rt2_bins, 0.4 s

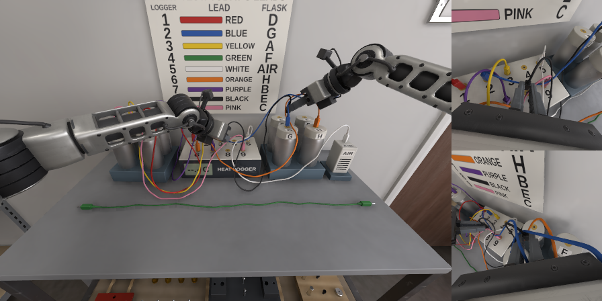R 653 -238 1026, 59 47 -65, 62 -78 0, 11. L 636 -21 932, 61 -46 -64, -60 -80 0, 11. Base. Head -3 31. Camera 130 -4 1192, 85 -4 -52, -4 -100 0

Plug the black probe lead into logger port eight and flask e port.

0 128 128 128 128 128 128 255 124 124 122 128 128 128 255 128 128 128 128 128
